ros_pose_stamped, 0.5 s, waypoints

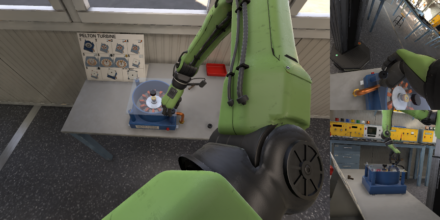R 373 -292 177, 5 -10 -99, -17 98 -11, 29, tips 15 24 124, 24 68 125, 6 69 125, -10 41 66. Base. Head -37 57. Camera 106 -42 747, 43 -33 -84, -61 -80 0
pose: {position: {x: 0.3731, y: -0.2922, z: 0.1768}, orientation: {x: -0.087, y: 0.995, z: -0.054, w: 0.020}}
gripper: {position: 0.0293}
thumb: {thumb_x: 0.0150, thumb_y: 0.0242, thumb_z: 0.1244}
index: {index_x: 0.0236, index_y: 0.0684, index_z: 0.1254}
middle: {middle_x: 0.0061, middle_y: 0.0685, middle_z: 0.1252}
ring: {ring_x: -0.0099, ring_y: 0.0407, ring_z: 0.0655}
base: {forward: 0.0000, left: 0.0000, turn_left: 0.000}
head: {pan: -0.651, tilt: 1.001}

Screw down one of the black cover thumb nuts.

pose: {position: {x: 0.3733, y: -0.2921, z: 0.1766}, orientation: {x: -0.086, y: 0.995, z: -0.053, w: 0.020}}
gripper: {position: 0.0038}
thumb: {thumb_x: 0.0161, thumb_y: 0.0413, thumb_z: 0.1209}
index: {index_x: 0.0230, index_y: 0.0562, index_z: 0.1234}
middle: {middle_x: 0.0061, middle_y: 0.0573, middle_z: 0.1228}
ring: {ring_x: -0.0099, ring_y: 0.0407, ring_z: 0.0635}
